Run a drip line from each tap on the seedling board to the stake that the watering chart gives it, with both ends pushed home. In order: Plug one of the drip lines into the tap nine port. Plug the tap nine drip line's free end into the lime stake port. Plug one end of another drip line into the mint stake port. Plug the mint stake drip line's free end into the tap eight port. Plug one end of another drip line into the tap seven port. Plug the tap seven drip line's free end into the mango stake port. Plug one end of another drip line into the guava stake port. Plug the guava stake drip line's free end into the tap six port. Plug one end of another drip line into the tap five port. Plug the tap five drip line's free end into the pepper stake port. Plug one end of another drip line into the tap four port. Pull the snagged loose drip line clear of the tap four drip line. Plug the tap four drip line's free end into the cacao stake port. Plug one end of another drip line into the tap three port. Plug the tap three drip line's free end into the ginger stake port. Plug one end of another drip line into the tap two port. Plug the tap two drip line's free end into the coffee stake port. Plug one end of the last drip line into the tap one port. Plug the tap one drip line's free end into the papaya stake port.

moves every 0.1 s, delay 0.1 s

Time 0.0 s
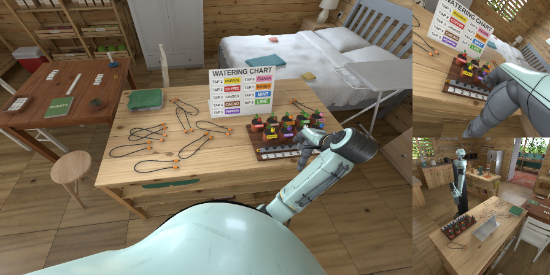C553 R591642338500600500524500597115t519487648i527625649m505626650r484626645e544651275

hold
Rm500498500
Ri497500500m500477498r500488501
Ri495500500m501448482r500451492
Ri493500499m502436455r502430465
Rm502454450r503441438
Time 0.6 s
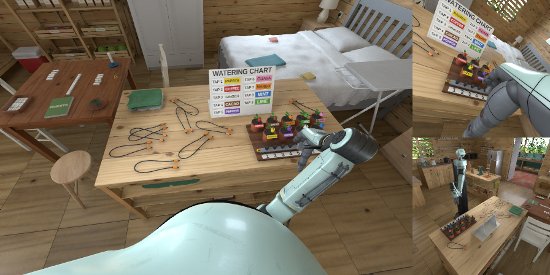C553 R591642338500600500524500597098t519487648i523624649m506584639r483591643e544651275

Rm502481465r503473445
Rr501495471
Rm500499492r500500491
Rr500500498
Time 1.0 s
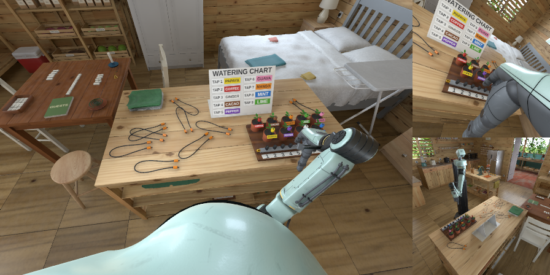C553 R591642338500600500524500597080t520487647i520621650m508553595r486548581e544651275

Rm500500496 B500500498
B500500494
B500500487
B500500480
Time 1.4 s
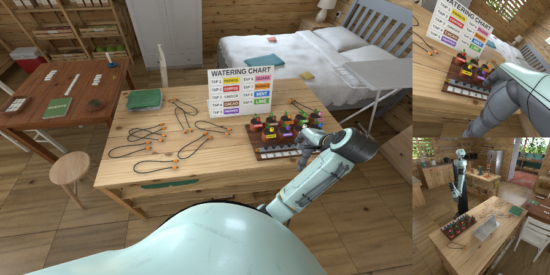C553 R591642338500600500524500597080t520487647i520621650m508553590r486548580e544651275

B500500473
R501500499 B500500467
B500500462
B500500457
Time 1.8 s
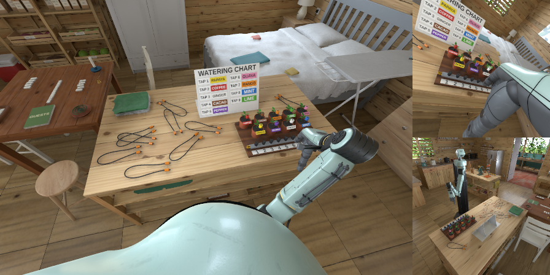C553 R591642338500600500524500597080t520487647i520621650m508553590r486548580e543651276

B500500452
B500500448
B500500444
B500500440
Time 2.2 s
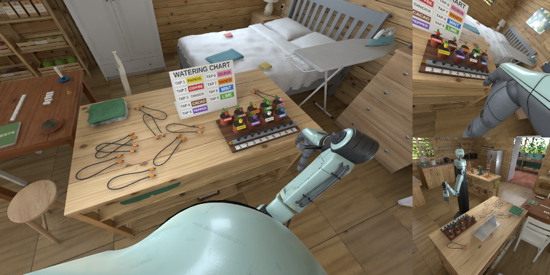C553 R591642338500600500524500597080t520487647i520621650m508553590r486548580e543651276

B500500437
R501500499 B500500435
B500500434
B500500433
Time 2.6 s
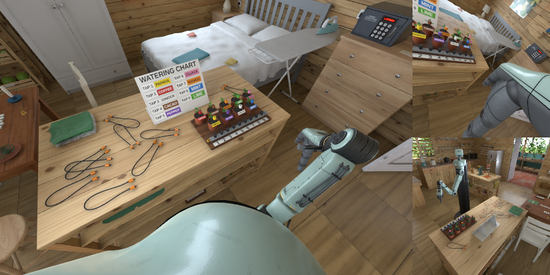C553 R591642338500600500524500597080t520487647i520621650m508553590r486548580e543651276

B500500432
B500500432
B500500433
B500500435
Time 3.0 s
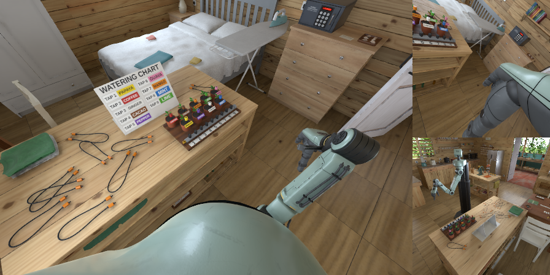C553 R591642338500600500524500597080t520487647i520621650m508553590r486548580e543651276

B500500437
B500500440
B500500443
B500500447
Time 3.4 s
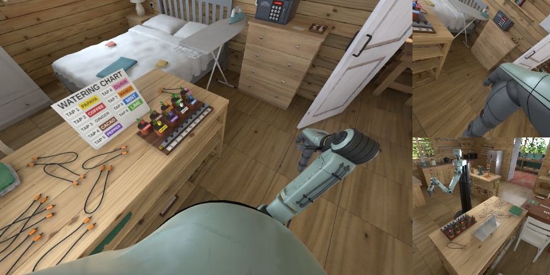C553 R591642338500600500524500597080t520487647i520621650m508553590r486548580e543651276

B500500451
R499500501 B500500456
B500500462
B500500468
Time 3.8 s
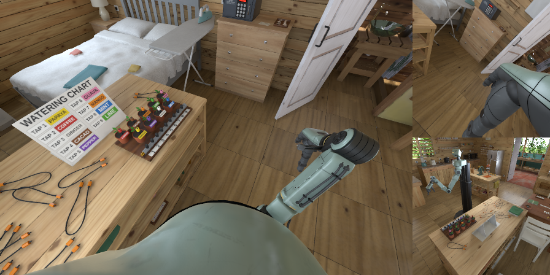C553 R591642338500600500524500597080t520487647i520621650m508553590r486548580e543651276

R499499500 B500500473
B500500479
B500500486
R499500501 B500500492
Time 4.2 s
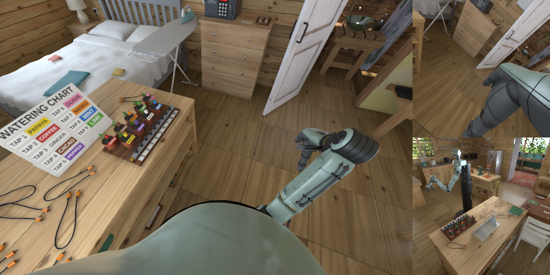C553 R591641338500600500524500597080t520487647i520621650m508553590r486548580e544651275

B502500497
B507500500
B516500501
B525500501
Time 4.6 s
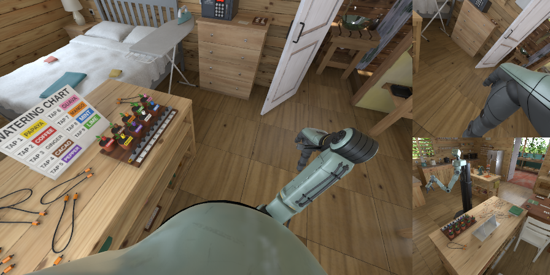C553 R591641339500600500524500597080t520487647i520621650m508553590r486548580e544651275

B533500501
B540500501
B546500500
B551500500
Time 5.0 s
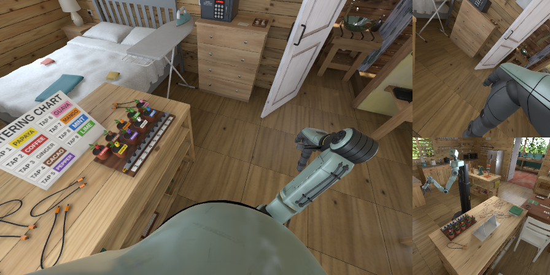C553 R591641339500600500524500597080t520487647i520621650m508553590r486548580e544651273

B556500500
B559500500
B560500500
B561500500
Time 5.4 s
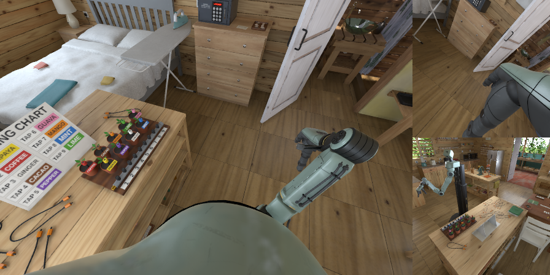C553 R591642338500600500524500597080t520487647i520621650m508553590r486548580e543651272

B559500500
B556500500
B553500500
B548500500
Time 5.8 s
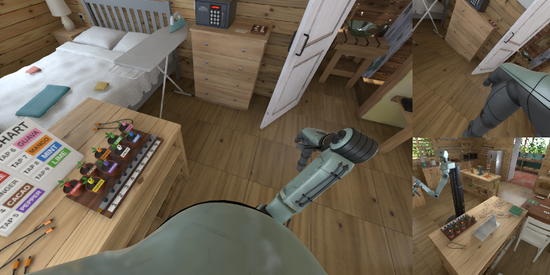C553 R591642338500600500524500597080t520487647i520621650m508553590r486548580e543651272

B541500500
B534500500
B526500501
B518500501
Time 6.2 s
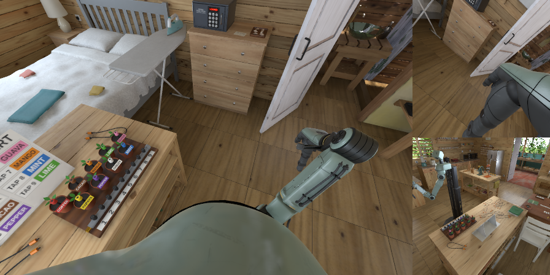C553 R591642338500600500524500597080t520487647i520621650m508553590r486548580e544651273

B509500500
B502500501
B500500505
B501500510
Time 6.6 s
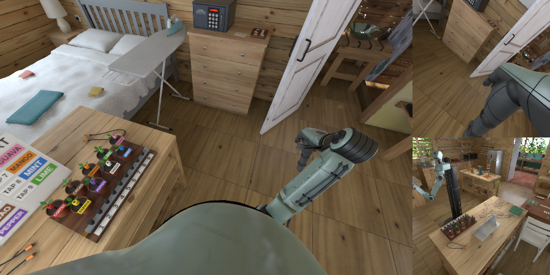C553 R591642338500600500524500597080t520487647i520621650m508553590r486548580e544651275

B503500516
B504500521
B504500526
R499500500 B505500530
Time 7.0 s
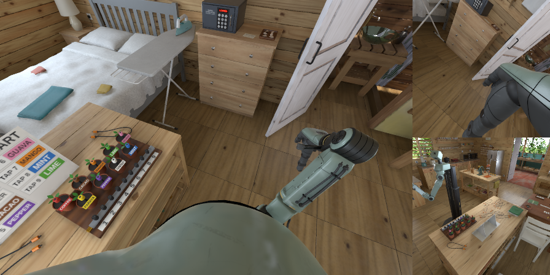C553 R591642338500600500524500597080t520487647i520621650m508553590r486548580e544651274

B506500535
B507500540
B508500544
B508500548
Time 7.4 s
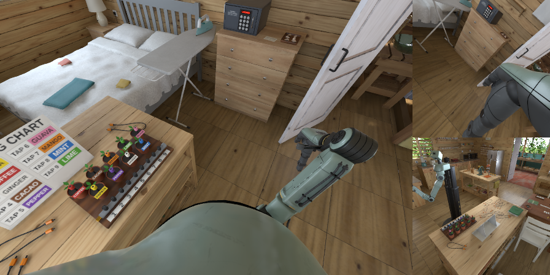C553 R591642339500600500524500597080t520487647i520621650m508553590r486548580e545651274

R499500500 B509501551
B510501554
B510501557
R500500501 B510501560
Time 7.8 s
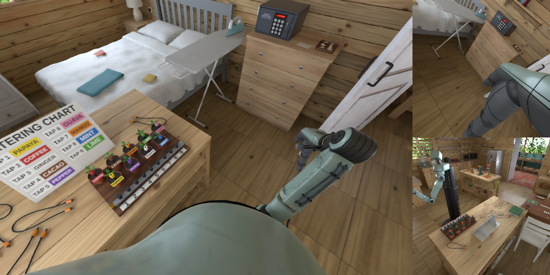C553 R591642339500600500524500597080t520487647i520621650m508553590r486548580e545652274

B511501562
B512501564
B512501566
B512501568
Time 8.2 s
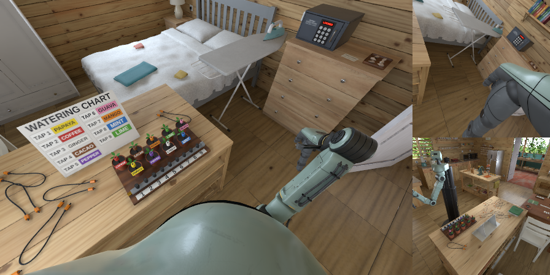C553 R590642339500600500524500597080t520487647i520621650m508553590r486548580e545651273

B512501569
B512501569
B512501569
B512501569
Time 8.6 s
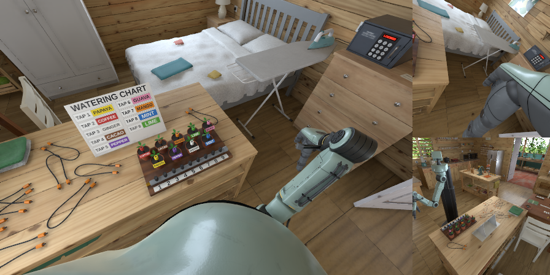C553 R591642339500600500524500597080t520487647i520621650m508553590r486548580e545651273

B512501568
B512501567
B511501566
B511501564
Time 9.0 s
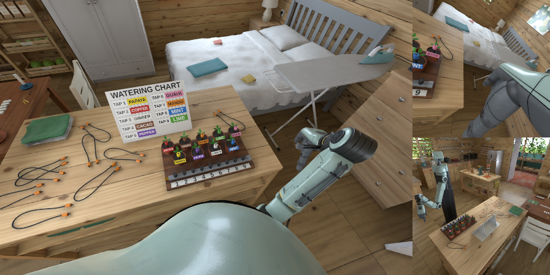C553 R590642339500600500524500597080t520487647i520621650m508553590r486548580e545651273

B511501562
B510501559
B510501557
B509501554
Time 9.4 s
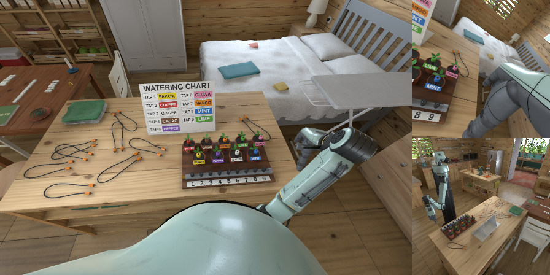C553 R590642339500600500524500597080t520487647i520621650m508553590r486548580e545651273

B509501550
B508501546
B507501543
B506501538
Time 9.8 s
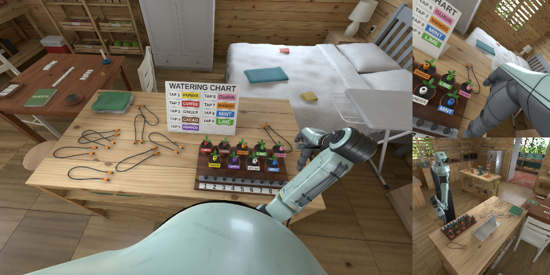C553 R591642339500600500524500597080t520487647i520621650m508553590r486548580e545651274

B506501534
B505501530
B504501525
R501500499 B504501520
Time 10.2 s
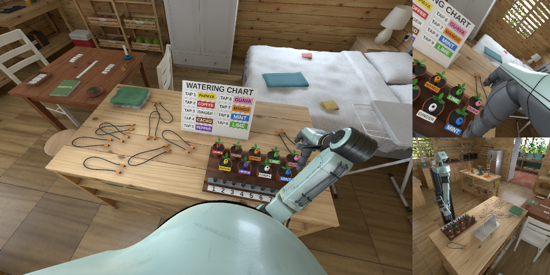C553 R591642339500600500524500597080t520487647i520621650m508553590r486548580e544651274

B503501515
B501501510
hold
hold
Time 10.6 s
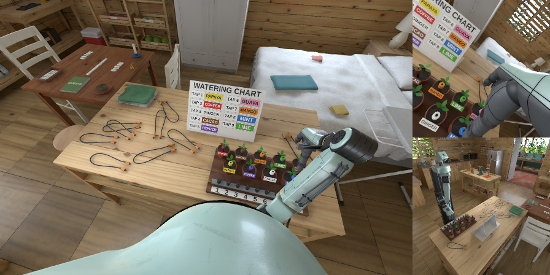C553 R591642338500600500524500597080t520487647i520621650m508553590r486548580e544651275

hold
hold
R493500502500501500500t500501500i499500500 B500500500
R485501504500502499500t500504501i500497500
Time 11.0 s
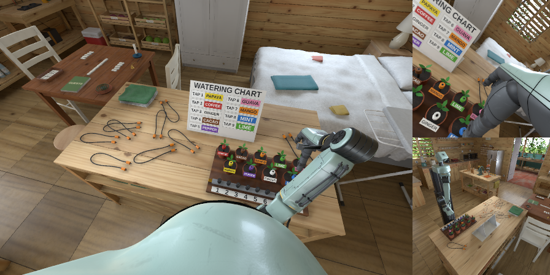C553 R590642339500600500525500597080t520487647i520621650m508553590r486548580e544651275

R477501506500503499500t500507501i500494500
R470501508501504499500t500509501i500491500
R463503509501506499500t500510500i500490500
R457504510501506499500t500510500i500490500
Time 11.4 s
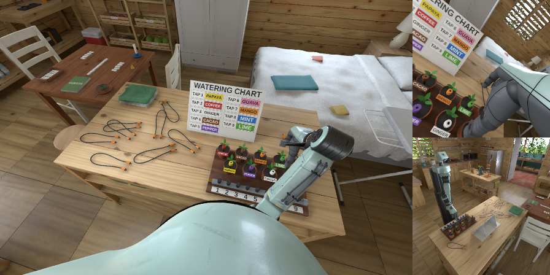C553 R579642342502600501530499595067t520496649i519612650m508553590r486548580e537654276

R454504511501505499500t500511500i500490500
R454505511501505500500t500511500i500490500
R454505511501505501500t500511500i500489500
R454506511501504501500t500511500i500489500
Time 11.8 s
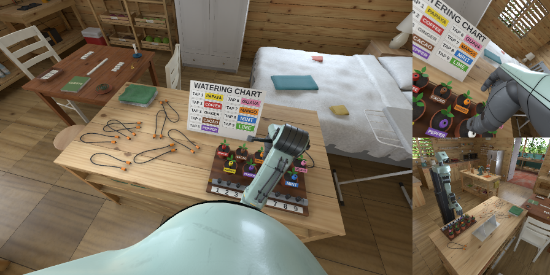C553 R559644346503600502539497592047t520510649i520599650m508553590r486548580e524659275

R454506512501504501500t500510500i500489500
R454505512501504501500t500510500i501489500
R455507512500503501500t500510500i501489500
R457510512499503501500t500510500i500494500
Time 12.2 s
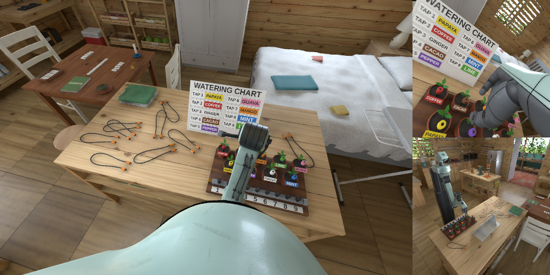C553 R539647352502600504545496589027t520522649i520585650m508553590r486548580e512662274

R459512513498503500500t500510500i500496500
R460514514497503500500t500508498i501489497m500500499r500500499
R460517515496504500500t500499500i500498500m500500501r500501500
R460518516496504499500t499500500m500500501r500501500
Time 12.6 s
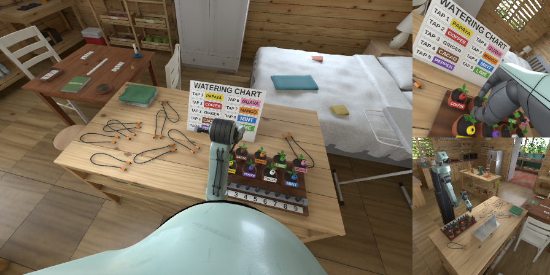C553 R521653358502600499549499587011t520534648i521575649m508553589r486548579e504662274

R460520516496504497500t500507499i500496499m500500499r500500499
R460521515495504496500t502521495i503481494m500499496r500500496
R460523516495504495500t500500501i499503500m499500500r500499500
R461525517495504494500i498510502m500500502r500500502
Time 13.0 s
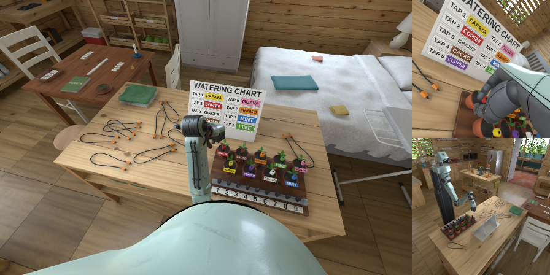C553 R503662364508599491555503583000t520544646i523565646m508552587r486549577e495661277

R462525518494504492500
R464525518494504491500
R470525517494504490500t500499500
R476525515493504489500
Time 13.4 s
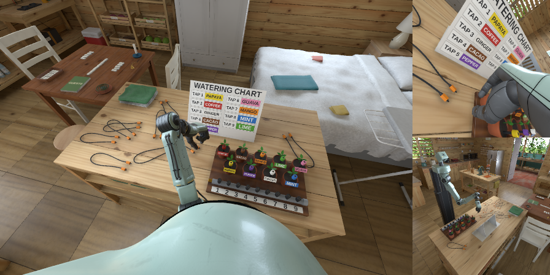C553 R487673372520596481561503579012t519534649i520579650m508552590r486549580e486658283

R481524514492503489500
R485522513492503489500
R488518510493502490500
R491514507494501492500
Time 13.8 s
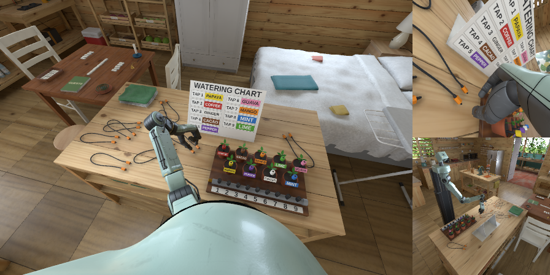C553 R480683377535588467566502575012t519534649i520579650m508552590r486549580e477651293

R494511505496501494500
R496507504497501496500
R498504502498500498500
hold
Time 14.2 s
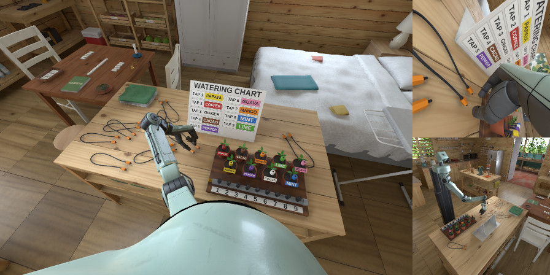C553 R478687379542582461568501574012t519534649i520579650m508552590r486549580e473646299

hold
hold
hold
R500502500500502501500
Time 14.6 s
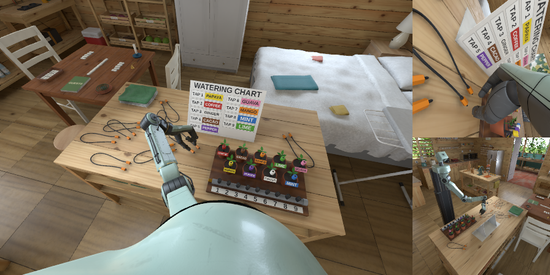C553 R478687379542582461567501574012t519534649i520579650m508552590r486549580e472646299

R500505500501505501500
R501505500501505500500
R501505500500503500500
R501505501
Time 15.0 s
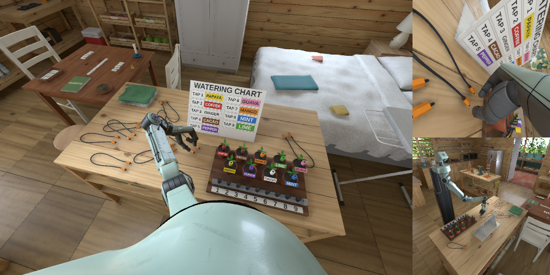C553 R478689379539582459571501570012t519534649i520579650m508552590r486549580e472645300

R501506500
R500506500
R500505500
R500505500
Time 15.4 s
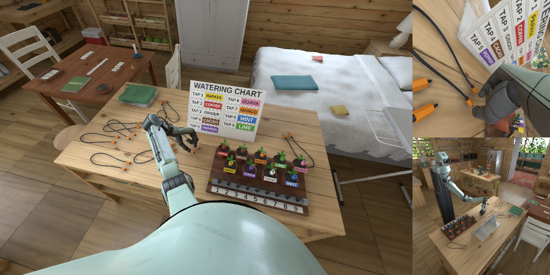C553 R478691379539582459572501570012t519534649i520579650m508552590r486549580e472644301

R500506499
R501506499
R501505500
R500505500
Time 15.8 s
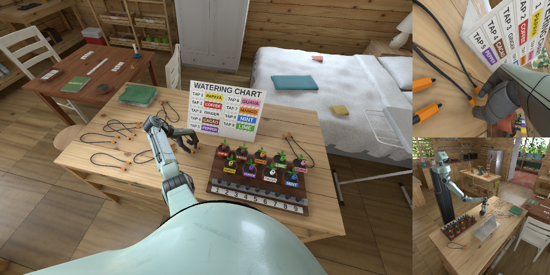C553 R478694379539582459572501570012t519534649i520579650m508552590r486549580e472645301

R500506500
R500506500
R500504500
R500503500
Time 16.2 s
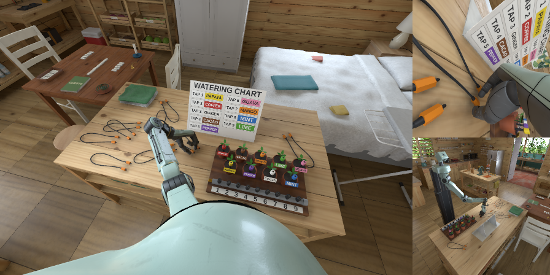C553 R478697379539582459572501570012t519534649i520579650m508552590r486549580e472645301

R500503500
R501503500
R501502500
R500502500
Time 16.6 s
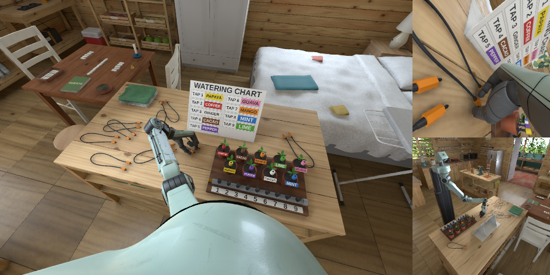C553 R478698379539582459572501570012t519534649i520579650m508552590r486549580e472645301

hold
R500501500
R500502500
R500500500t501499500i500500501
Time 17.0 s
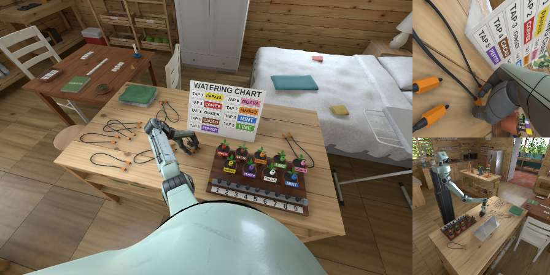C553 R478698379539582459572501570012t519534649i520579650m508552590r486549580e472645301

hold
hold
hold
hold
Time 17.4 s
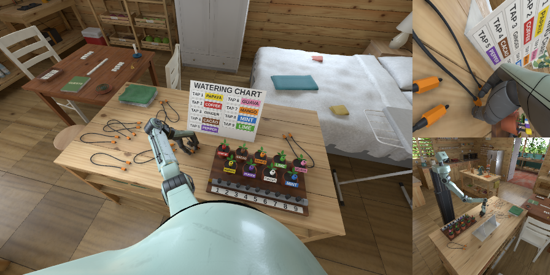C553 R478698379539582459572501570013t520533649i520579651m508552590r486549580e472645301

hold
Rt499502500i500498500
Rt500505500i501494500
Rt500506500i501493500
Rt500506500i501492500
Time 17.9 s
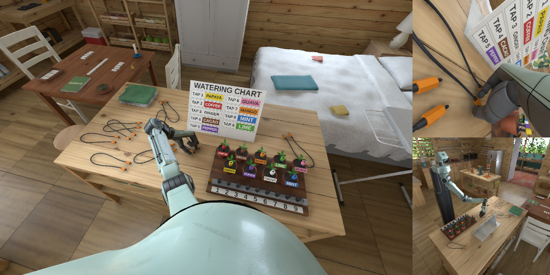C553 R478698379539582459572501570009t520536649i520577651m508552590r486549580e472645301

Rt500505500i501491499
Rt499505500i501491499
Rt500505500i501492499
Rt501511496i502486495m500500498r500500499
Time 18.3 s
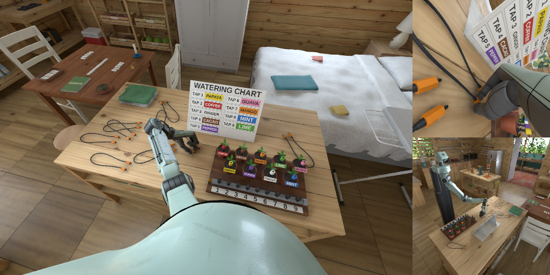C553 R478698379539582459572500570001t519541649i521571652m508552590r486549580e472645301

Rt503526489i505471487m500500496r500500496
Rt506540480i509459477
Rt506538481i507462479m500500496r500500496
Rt510533484i506467481m500500496r500500497
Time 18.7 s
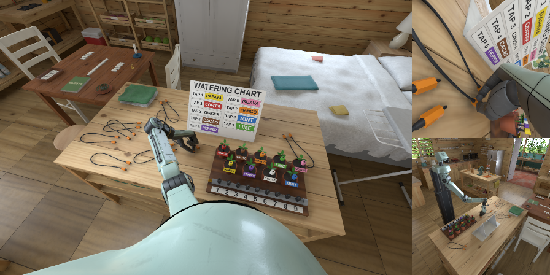C553 R478697380539583459572500570000t514550645i524560648m508552586r486549576e472645301

Rt510525489i505475486m500500496r500500497
Rt509520492i504479490m500500496r500501497
Rt507499502i500503501m500500506r500500505
Rt507497503i499505502m500500508r500499507
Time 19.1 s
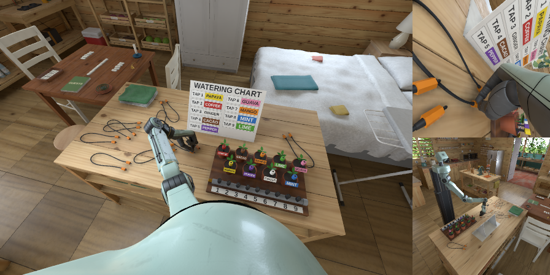C553 R478697379539582459572501570000t513551645i523559648m508552581r486549573e472644301

Rt507501501i500501500m500500505r500499505
Rr500501500
Rt507502500i501496499m500500497r500501497
Rt507503500i501495499
R501503499t507504499i501494498m500500497r500500498
R501501498t507505499i501494497
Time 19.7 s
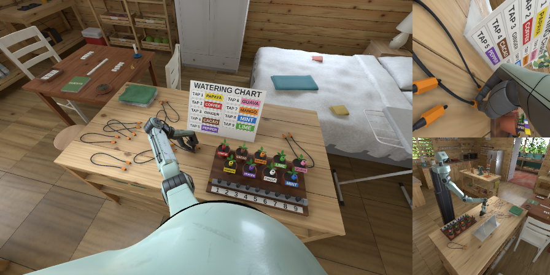C553 R478697379539582459572501570000t514551646i523563649m508552586r486549576e472644301

R501497499t507506498i501493497r500500499
R500492499t506507498i501493497m500500499r500500499
R500488500t505503500i500497499
R500486500
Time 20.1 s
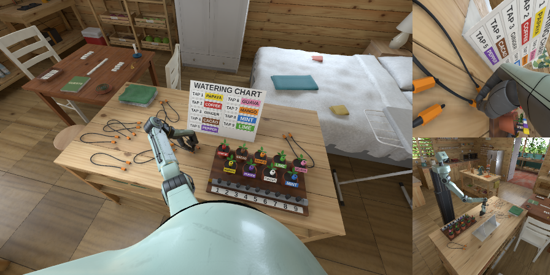C553 R478695379539582459572501570000t516551646i523561648m508552584r486549575e472645300

R500487500t504504499i500496498
R500503500t505506498i501494498
Rt505507498i501493498
Rt505508497i501492497r500500499
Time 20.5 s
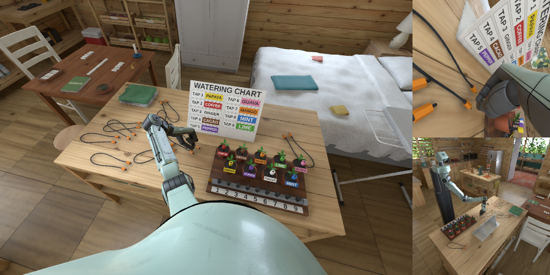C553 R478692379539583459572501570000t516550647i523562648m508552584r486549575e472645301

Rt505509497i501491496
Rt505510497i501490496m500500499
Rt504495502i499506502
Rt504488504i498516504
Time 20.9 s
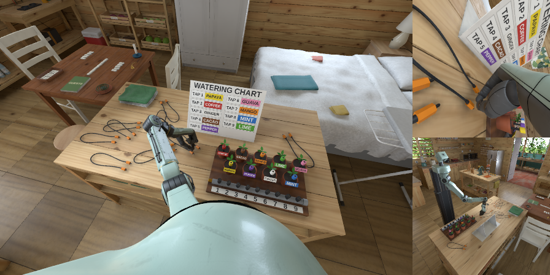C553 R478693379539582459572501570000t516550647i523561649m508552583r486549574e472645301

Rt502475505i497531505m500500502r500500501
Rt501457503i497540502m500499504r500500503
Rt501456499i498538498m500500506r500499505
Rt501465496i500524497m500500503r500499505
